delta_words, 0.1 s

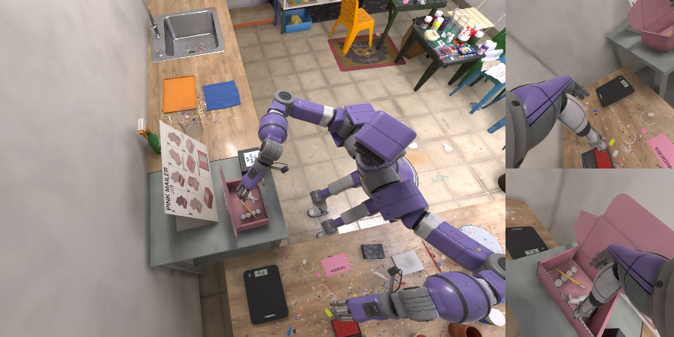R -22 929 362, 2 100 -6, -79 -2 -61, 94, tips 15 -8 124, 21 101 125, 4 102 125, -12 102 122. L 294 895 -40, -1 100 5, 97 0 26, 96, tips 15 9 124, 21 -104 125, 4 -105 126, -12 -104 122. Base. Camera 1065, -3 89 45, 100 3 0

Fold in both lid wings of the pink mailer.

R left 13 up 9 away 61 tipnear 7 cw 5 tipright 3 close 16t500509500i500493500m500488500r500488500 L left 54 up 5 away 30 tipaway 6 ccw 1 tipleft 2 close 6t500495501i500506501m500504500r500505500 B500500500
